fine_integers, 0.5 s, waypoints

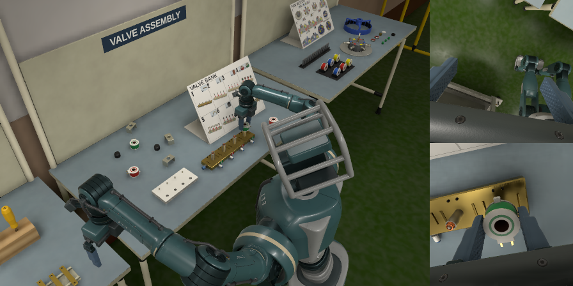R 449 -518 904, 0 1 -100, -24 -97 -1, 43. L 395 427 1188, 0 0 -100, 0 -100 0, 110. Base. Camera -115 796 2039, 36 -66 -66, -88 -48 0
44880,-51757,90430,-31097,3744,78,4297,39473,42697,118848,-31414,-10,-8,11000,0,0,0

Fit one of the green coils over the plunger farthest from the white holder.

44885,-51553,90049,-31097,3735,73,3841,39476,42692,118864,-31415,-10,-9,11000,-3,-9,-1
